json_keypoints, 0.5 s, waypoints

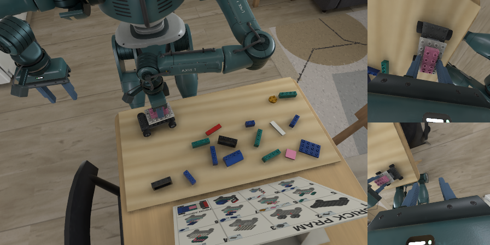R 341 -271 242, 0 0 -100, -2 -100 0, 50. L 335 -16 88, 0 0 -100, -98 -18 0, 39. Base. Camera 793 21 752, -50 5 -86, 18 98 -4
{"right": {"points": [340.3, -270.9, 362.1, 341.3, -235.8, 242.1, 339.7, -306.2, 242.1]}, "left": {"points": [335.2, -16.0, 208.1, 305.8, -21.8, 88.2, 364.1, -10.8, 88.0]}, "base": [0.0, 0.0, 0.000]}

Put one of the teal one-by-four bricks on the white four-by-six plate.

{"right": {"points": [340.2, -270.9, 361.5, 341.2, -235.8, 241.5, 339.7, -306.2, 241.6]}, "left": {"points": [334.8, -17.1, 226.0, 305.4, -22.9, 106.1, 363.7, -11.9, 105.9]}, "base": [0.1, -0.1, 0.000]}
